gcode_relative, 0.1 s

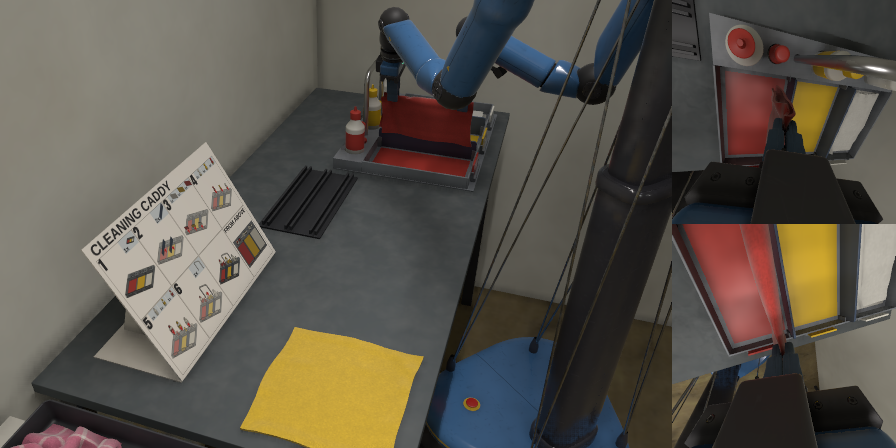R 450 -23 1010, 16 -16 -97, 62 -75 22, 5. L 597 106 1014, 16 -16 -97, 63 -75 23, 7. Base. Camera -764 1094 1708, 71 -42 -56, -51 -86 0

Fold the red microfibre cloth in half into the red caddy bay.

T1 G91 G1 X0.0 Y0.0 Z0.0 A0.0 B0.0 C0.0 S0.0
T2 G91 G1 X0.0 Y0.0 Z0.0 A0.0 B0.0 C0.0 S5.0
